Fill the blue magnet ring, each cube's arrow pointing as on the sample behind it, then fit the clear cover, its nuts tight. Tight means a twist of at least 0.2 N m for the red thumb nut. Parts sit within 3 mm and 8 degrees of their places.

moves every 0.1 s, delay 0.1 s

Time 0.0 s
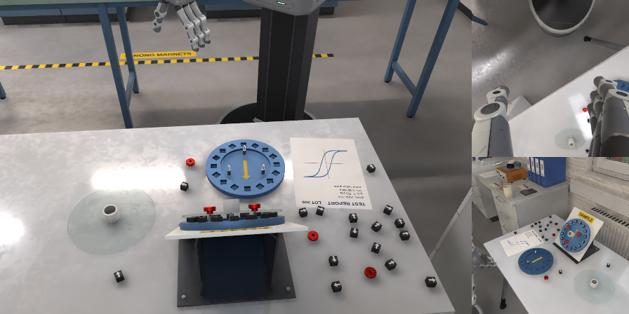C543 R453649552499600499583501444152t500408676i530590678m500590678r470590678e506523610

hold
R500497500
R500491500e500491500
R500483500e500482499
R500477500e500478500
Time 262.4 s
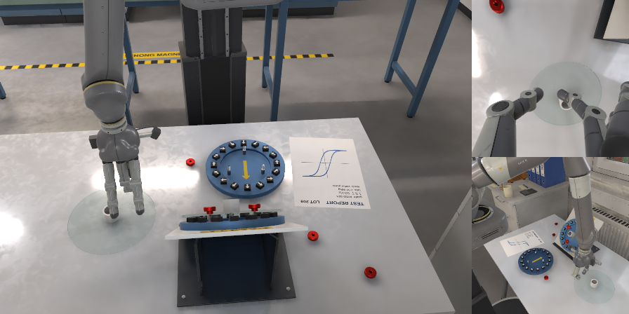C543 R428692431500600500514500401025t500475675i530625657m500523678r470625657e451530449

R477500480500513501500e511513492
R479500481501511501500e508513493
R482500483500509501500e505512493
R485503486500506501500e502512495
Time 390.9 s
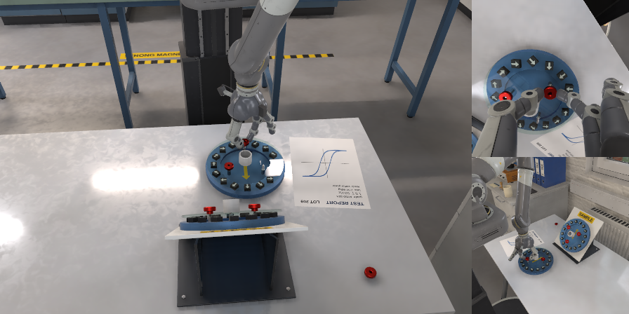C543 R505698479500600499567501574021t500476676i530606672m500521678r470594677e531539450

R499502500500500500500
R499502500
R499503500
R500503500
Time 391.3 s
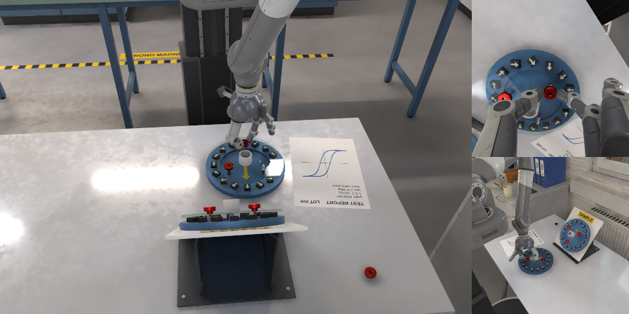C543 R505699479500600499567501574021t500476676i530606672m500521678r470594677e531540450

R500503500
R500503500
R500503499
hold
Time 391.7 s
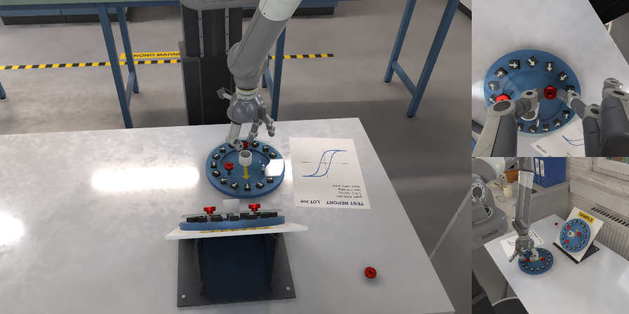C543 R505701479500600499567501574021t500476676i530606672m500521678r470594677e531542450

R500500500
hold
hold
R500500499500515500500
R500500499500530500500
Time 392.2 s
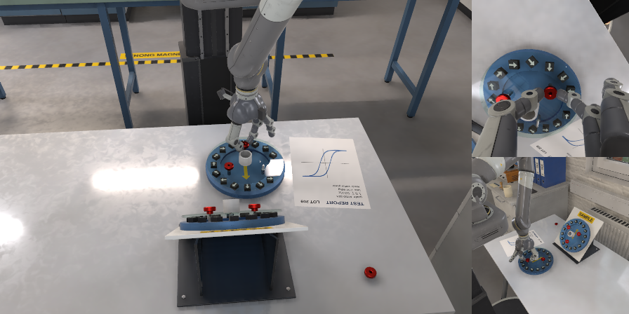C543 R505701479500600499569501572021t500476676i530606672m500521678r470594677e531542449

R500500499500534500500
R500500499500535500500
R499500500500535500500
R499500500500534499500e467501488
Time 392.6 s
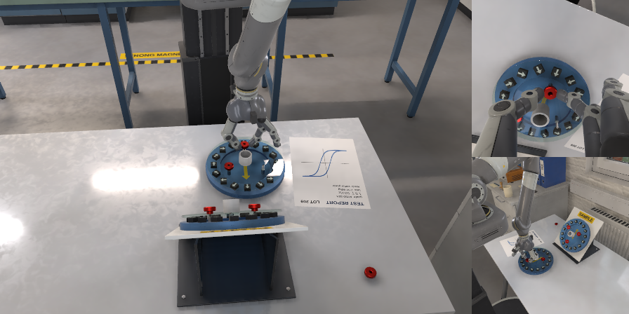C543 R505701479499600499596501527021t500476676i530606672m500521678r470594677e521542445

R499501500500534499500e466502489
R499501500500535500500e468503491
R499500500500535500500
R499500500500532500500
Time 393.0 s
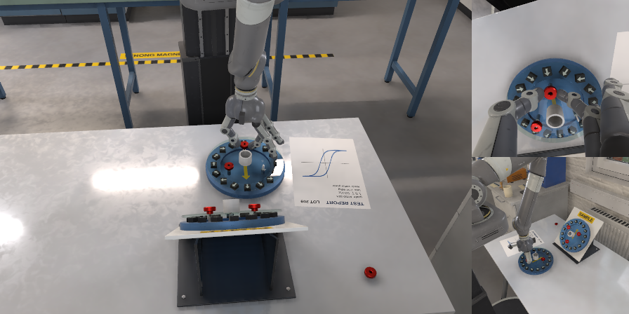C543 R505701479499600499597501474021t500476676i530606672m500521678r470594677e508542441

R500500500500519500500
R500500500500506500500
hold
hold
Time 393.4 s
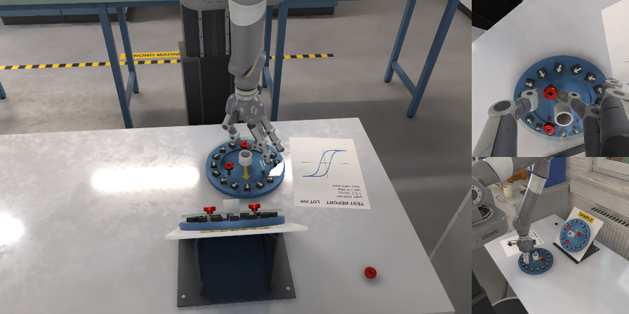C543 R505701480498600499587501451021t500477676i530606672m500521678r470594677e501543439

Rt500504499i500501499m500495499
Rt500499500i500501500m500499500
Rt500498500m500501500
Rt500497500m500503500
Rt500496500m500504500
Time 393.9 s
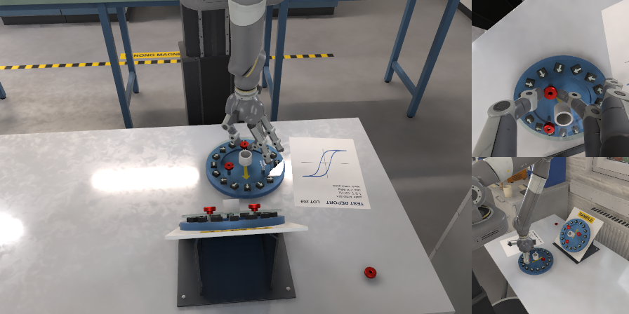C543 R505701480499600499588501452024t500475676i530605672m500522678r470594677e501543439

Rt500496500m500504500
Ri500507496r500511494
Ri500512491r500517491
Ri500513490r500517490
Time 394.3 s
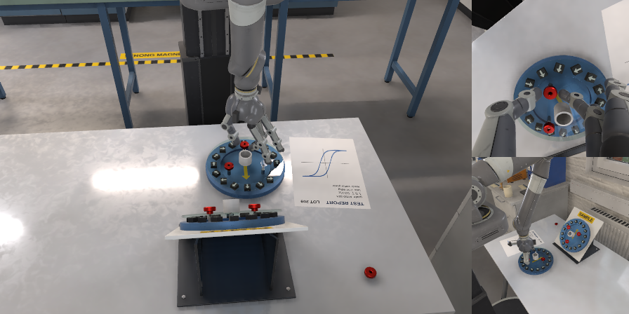C543 R505701479498600499588501452032t500471676i530607670m500526678r470596676e501543439

Ri500512491r500516489
R500500500500490500500i500508493r500514489
R500500501500472500500i500505496r500512491
R500499501500459500500
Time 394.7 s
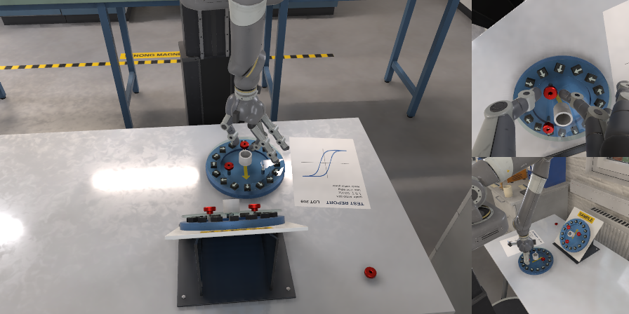C543 R505701479499600499590501457033t500471676i530622659m500527678r470617663e502543439

R500499501500455500500i500501499r500503497e534498509
R500500501500455500500e534499510
R500500500499456500500r500501499e537500513
R500499500499456500500i500501499r500505496e537501515
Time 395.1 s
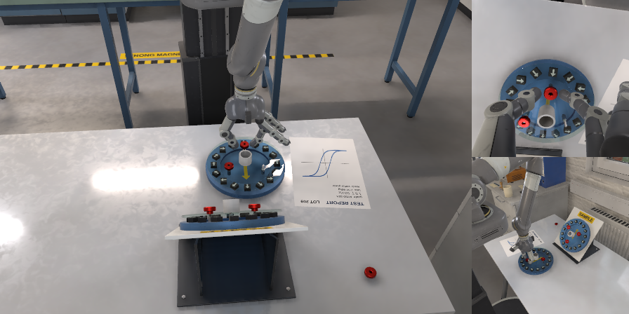C543 R505701480500600499597500522033t500471676i530624658m500527678r470622660e517542443

R501499501499456501500r500505496e537502516
R500500501500466501500r500502498e529503514
R500500500500485500500
Rr500500499
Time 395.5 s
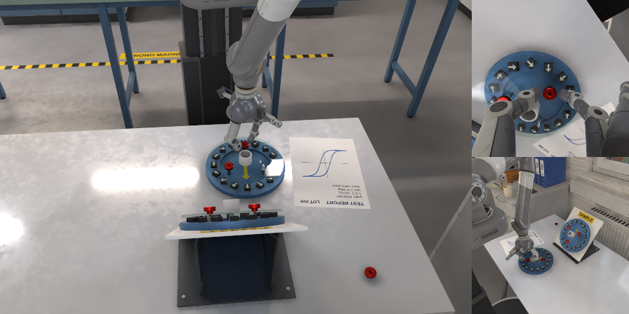C543 R505701479501600498566501575033t500471676i530624657m500527678r470625657e531543449

Rr500503497
hold
R500500500500500501500t500506500m500495500r500504497
hold
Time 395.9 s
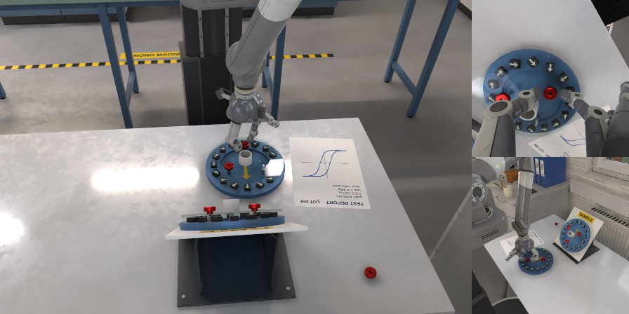C543 R505701479501600498564501577033t500471676i530624657m500527678r470622660e531543450

Rm500495500
R500500500t500503499m500495499
Rt500508497i500495504m500487495r500496503
Rt500513495i500493506m500479492r500493506
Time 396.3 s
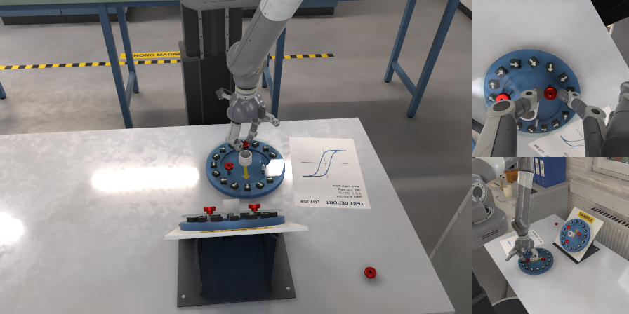C543 R505701479500600498564501577024t500475676i530624657m500522678r470625657e532542450

R500500500500510500500t500512496i500493506m500482493r500493506
R500500500500529500500t500512496i500492506r500492506
R500500499500542499500i500492506r500492506
R500500499500545499500t500511496i500492506m500484494r500492506
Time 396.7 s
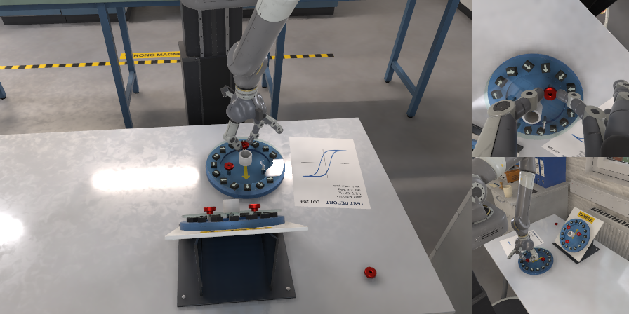C543 R505701480500600498583501555021t500476676i530615664m500521677r470616664e528542448

R500500500500545500500i500492505r500492505e463499486
R500500500500546500500i500492505m500484495r500492505e462500487
R500500499500545500500t500510497i500492505m500485495r500492505e462502489
R500500499500544500500i500492505r500492505
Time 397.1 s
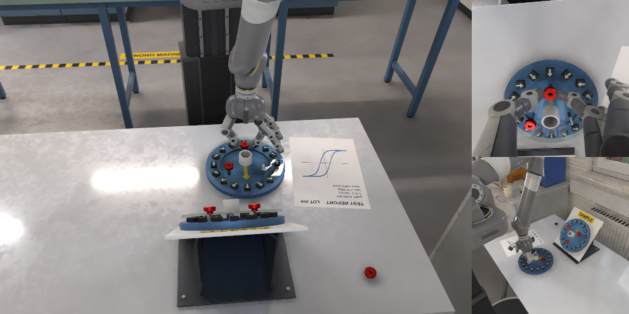C543 R505701480498600498599501488021t500476675i530606671m500521678r470606671e512542442

R500500499500534499500i500493504
R500500499500516499500
Rt500509497m500486495r500499500
R500500500m500487495
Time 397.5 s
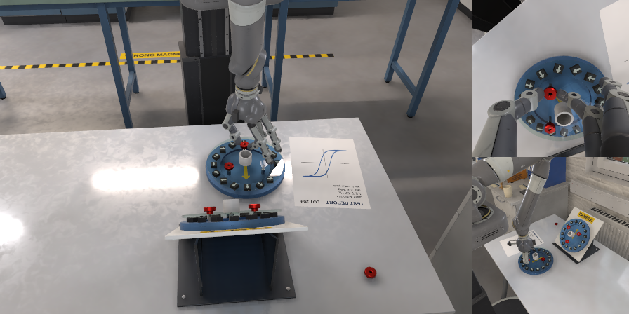C543 R506701480498600499586501449021t500476676i530599675m500521678r470599675e501543439

Ri500499500
Rt500504499m500493498
Rt500499500i500501500m500499500
Rt500498500i500501500m500501500r500500501
Rt500497500m500503500
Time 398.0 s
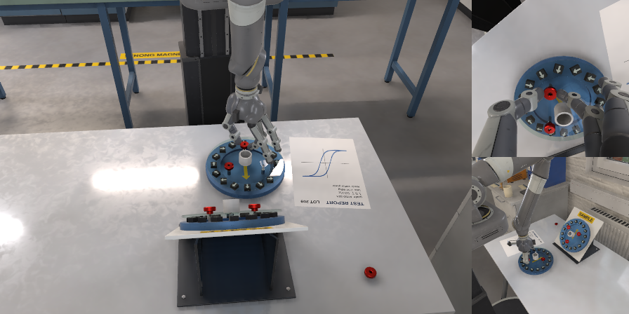C543 R506701480499600499587501450023t500475676i530598675m500521678r470599674e500543439

Rt500497500m500504500
Rt500497500
Ri500508495m500503500r500508495
Ri500514491r500510494
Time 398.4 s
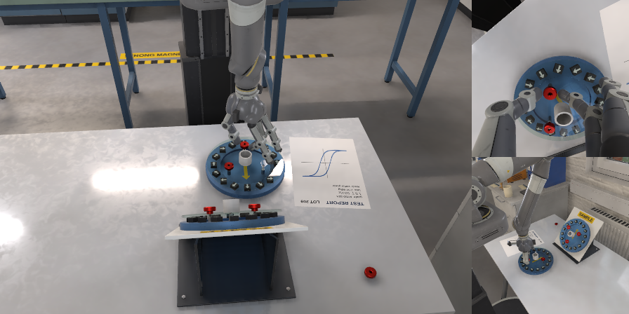C543 R506701480498600499587501450030t500472676i530599675m500525678r470600675e500543439

Rt500499500i500516490r500518488
Ri500516489m500501500r500512491
R500500500500490500500i500513490r500508494
R500500500500471500500i500509492r500505496
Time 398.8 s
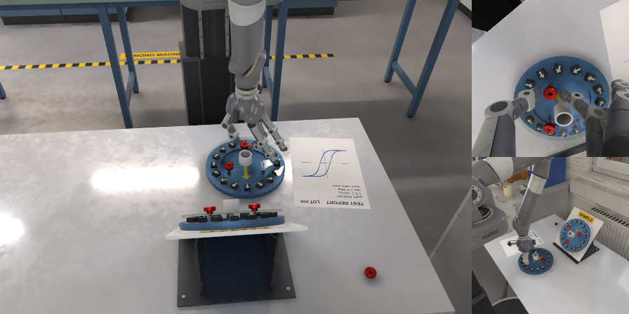C543 R506701480499600499588501452033t500471676i530617663m500527678r470614666e500543439

R500500500500458500500r500506495
R500500500500455501500i500503497r500505496e537498510
R500500500500455501500r500505496
R500500500500456500500r500505496
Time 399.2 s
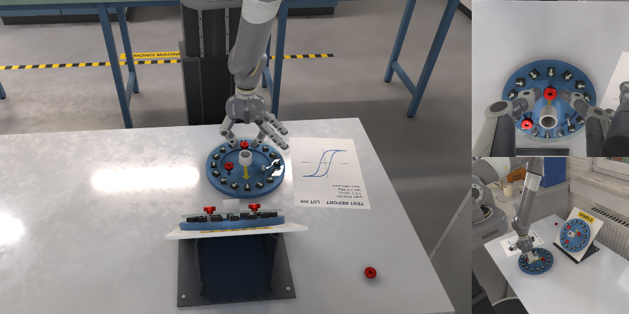C543 R505701480499600498599501512033t500471676i530624657m500527678r470618663e513542442

R500500500500455500500r500505496
R500500500499455500500r500504496
R500500500499466500500
R500500500500485501500r500503497
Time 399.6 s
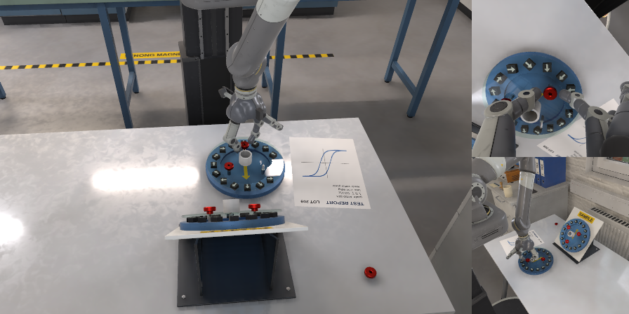C543 R505701479501600498569501572033t500471676i530624657m500527678r470622659e529543448

R499500500500497501500r500505496
Rr500503497
Rr500503497
Rt500505500m500495500r500501499
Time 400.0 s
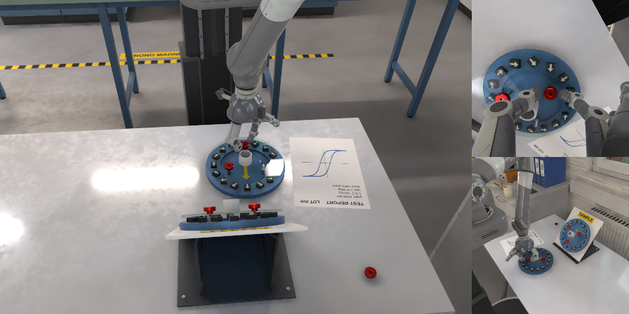C543 R505701479500600498564501577033t500471676i530624657m500527678r470624658e533543450

hold
Rt500505500m500495500
Rt500503499m500496499r500499501
Rt500510497i500496503m500485495r500495505
Rt500517494i500494505m500475490r500493506
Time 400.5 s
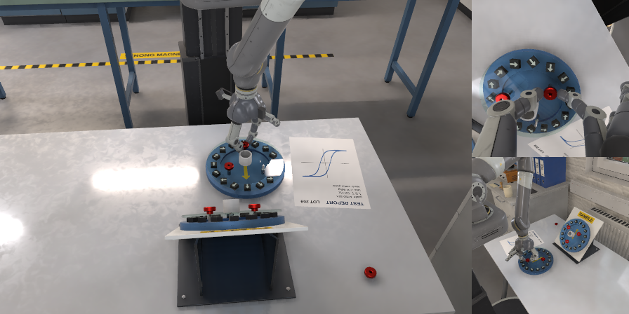C543 R505701479500600498564501577025t500475676i530624657m500523678r470625657e533543450

R500500500500511500500t500516494i500492506m500476490r500493506
R500500500500529500500i500492506m500478491r500492506e474497487
R500500500500541500500t500513496i500492506m500481493r500492506
R500499500500545499500t500512496i500492505m500483494r500492506
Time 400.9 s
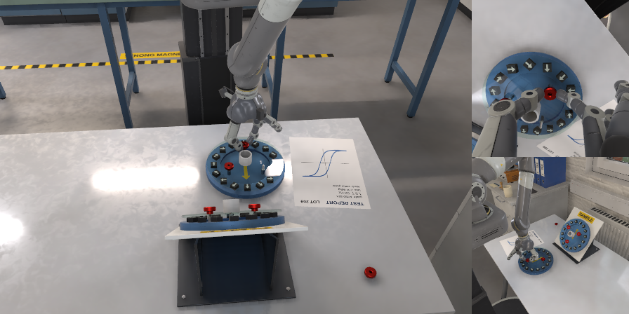C543 R505701479500600498579502562020t500477675i530617663m500520677r470617663e528543448

R500499500500545499500t500511496i500492505m500484494r500492505
R500500500500545500500t500510497i500492505m500485495r500492505
R500500500500545500500t500509497i500494504m500487495r500493504
R500499500500545500500i500494504r500493504e459502490
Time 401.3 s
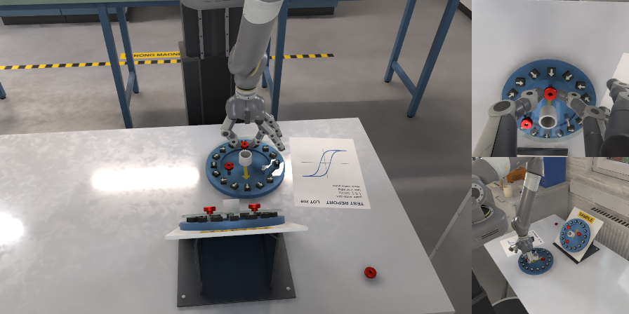C543 R505701480498600498600501497021t500477676i530607669m500521678r470607670e513542442

R500499500500534499500i500493504m500488496r500494503e465503492
R500500500500515499500t500508497i500493504r500495503e483501496
Ri500493504r500496502
R500499500500500500500r500496502
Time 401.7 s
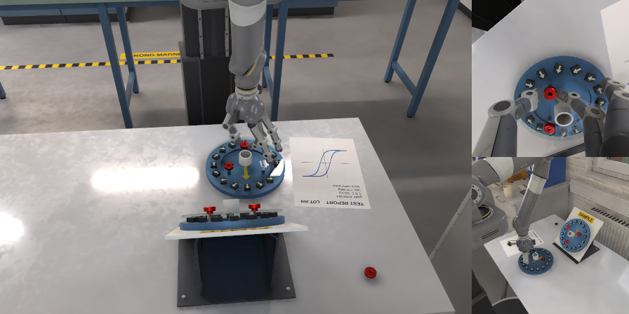C543 R506701480498600499587501450021t500476676i530600674m500521678r470600674e501543439

Rr500498501
hold
Rt500504499m500494498
Rt500499500i500501500m500499500r500501500
Rt500498500m500501500
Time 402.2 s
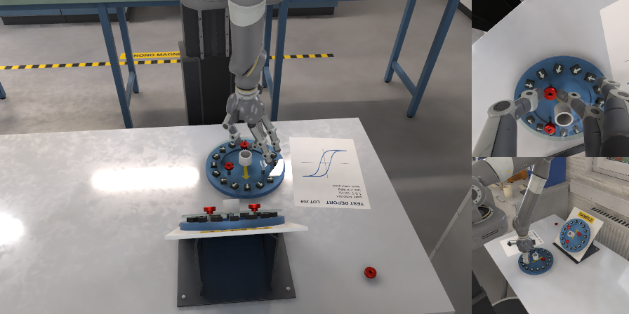C543 R506701480498600499587501450023t500475676i530596676m500522678r470598676e500543439

Rt500497500m500503500
Rt500496500m500504500
hold
Ri500510494m500503500r500509494
Ri500515491r500517489
R500500500500489500500i500517490r500518488
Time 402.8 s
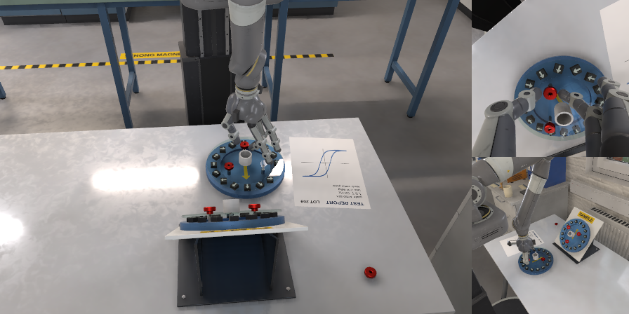C543 R506701480498600499587501450031t500471676i530598675m500526678r470600675e500543439

R500500500500471500500i500516489r500516489
R501501500500459500500i500514489r500511491
R501501500500455500500i500510492r500507494
R500500500500455500500r500503497e535498511
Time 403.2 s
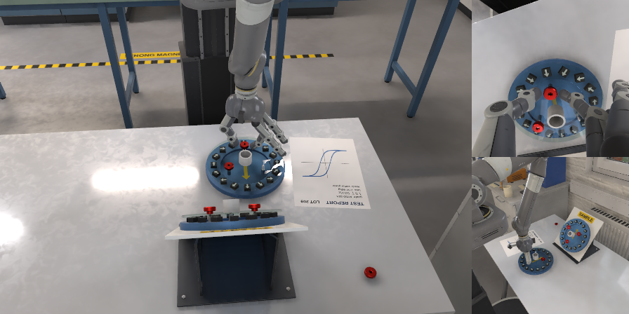C543 R505701480499600498599501486033t500471676i530618663m500527678r470621660e509543441

R499499500500455501500i500503498r500505496e534499513
R499499500500455501500e536500515
R500500500500455500500
R500500500500466500500i500501499
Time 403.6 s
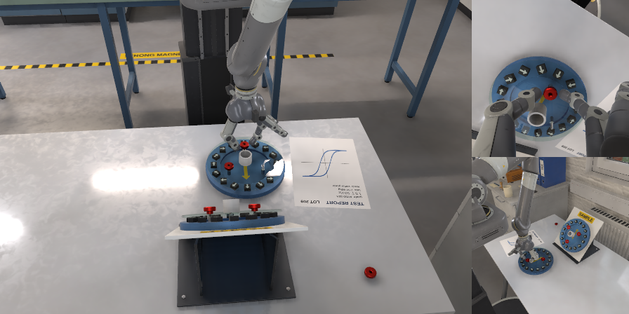C543 R505701479500600498585501553033t500471676i530624658m500527678r470623659e524542446

R500500500499485500500i500502498
hold
hold
Rt500505500i500502498m500496500
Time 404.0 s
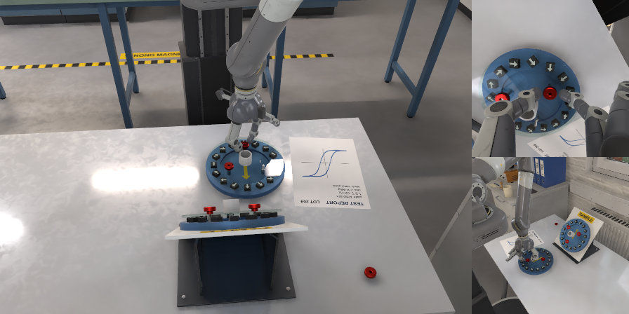C543 R505701479501600498564501577033t500471676i530623659m500527678r470625657e532543450

Rm500495500
Rt500505500m500495500
Rt500503499i500502498m500495499r500499500
Rt500509497i500499500m500487495r500496503
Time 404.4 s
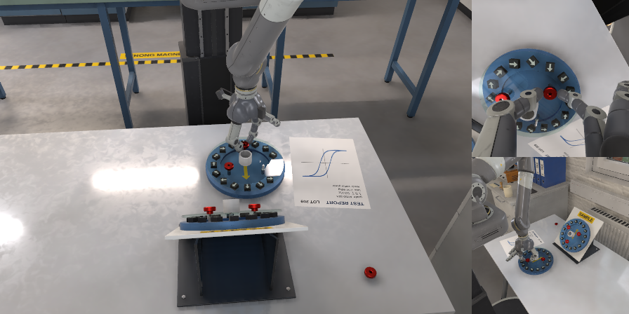C543 R505701479501600498564501577025t500475676i530622659m500523678r470625657e532543450

Rt500513495i500495504m500481492r500493506
R500500500500503500500i500492506m500483493r500492506
R500499500500519500500t500513496i500494505m500482494r500492506
R500499500500536500500i500496503m500481493r500492506
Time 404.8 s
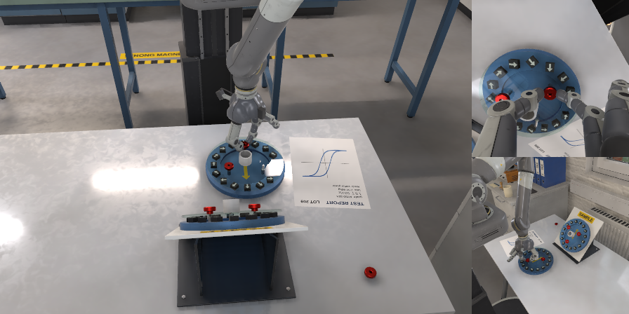C543 R505701479501600498566501575021t500476675i530614666m500520677r470619662e532543449

R499499500500544500500t500514495i500498501r500492505
R499499500500546500500t500513495r500492505e461498485
R499499500501545500500t500512496m500483494r500492505
R499499500501545499500t500511496i500496503m500484494r500492505
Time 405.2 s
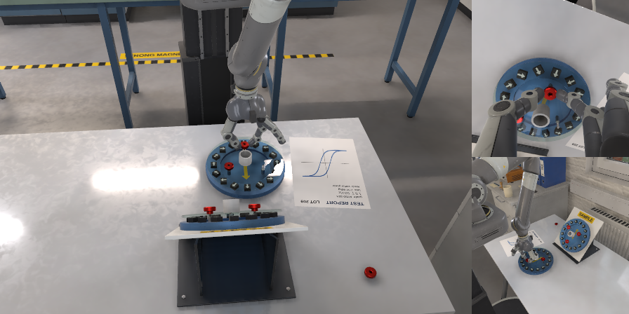C543 R505701480499600498597502523020t500477675i530608670m500520677r470609669e518542444

R500500500500545500500i500494503m500484494r500492505
R500499500500542500500t500510497i500496503m500485495r500491504
R500499500500525500500t500509497i500501499m500486495r500493503e474502494
R500500500500508499500r500495502e488501497
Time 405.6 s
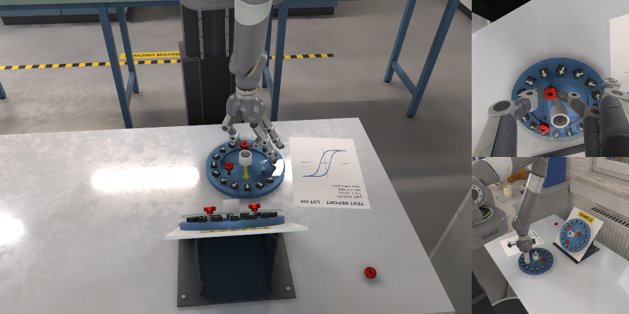C543 R506701480498600499590502456021t500477675i530602674m500521678r470599674e503543440

Rm500487495e497500500
R500499500500499500500t500508497
Rm500488496
Rt500506498i500504498m500491497
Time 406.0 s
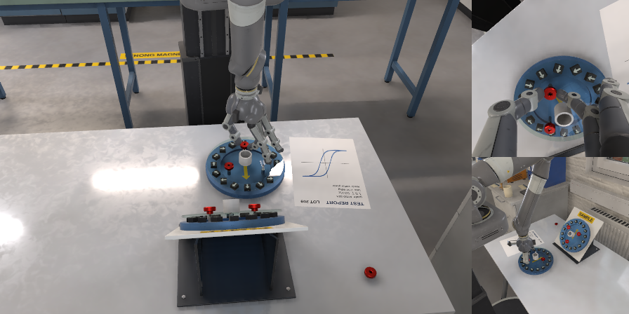C543 R506701480498600499587501450021t500476676i530603673m500521678r470595676e500543439

Rt500502499i500501499m500497499
Rt500499500i500499500m500501500
Rt500498500i500499501m500502500
Rt500497500m500503500
